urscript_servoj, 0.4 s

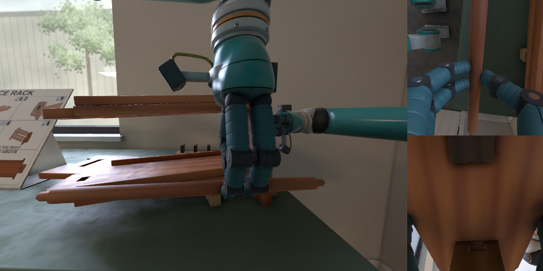R joints 57 71 -23 95 -23 69 4, 487 -160 151, -12 99 -5, -99 -12 -1, 126, tips 0 -80 142, 12 83 141, -12 77 144. L joints 139 31 -85 115 -75 77 107, 327 -74 90, 1 0 -100, 100 -6 1, 9, tips 0 13 144, 12 -13 146, -12 -13 146. Torso joints 324. Base. Head -9 6. Camera 178 -13 159, 98 -15 -10, -15 -99 0
servoj([0.9875, 1.2373, -0.4020, 1.6550, -0.3931, 1.2053, 0.0705]) # right
rq_move(0) # right
set_thumb([0.000, -0.080, 0.142]) # right
set_index([0.012, 0.083, 0.141]) # right
set_middle([-0.012, 0.077, 0.144]) # right
servoj([2.4226, 0.5449, -1.4829, 2.0023, -1.3107, 1.3476, 1.8754]) # left
rq_move(236) # left
set_thumb([0.000, 0.013, 0.144]) # left
set_index([0.012, -0.013, 0.146]) # left
set_middle([-0.012, -0.013, 0.146]) # left
set_torso([0.324])
set_base([0.000, 0.000, 0.0000])
set_head([-0.1502, 0.1001])

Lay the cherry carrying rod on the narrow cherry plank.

servoj([0.9830, 1.2366, -0.4020, 1.6429, -0.3956, 1.2172, 0.0631]) # right
set_thumb([0.000, -0.051, 0.151]) # right
set_index([0.012, 0.067, 0.147]) # right
set_middle([-0.012, 0.050, 0.152]) # right
servoj([2.5248, 0.6674, -1.3979, 2.0282, -1.1458, 1.4305, 1.9148]) # left
rq_move(255) # left
set_thumb([0.000, -0.010, 0.132]) # left
set_index([0.012, 0.006, 0.137]) # left
set_middle([-0.012, 0.006, 0.138]) # left
set_torso([0.323])
set_base([0.000, 0.000, -0.0001])
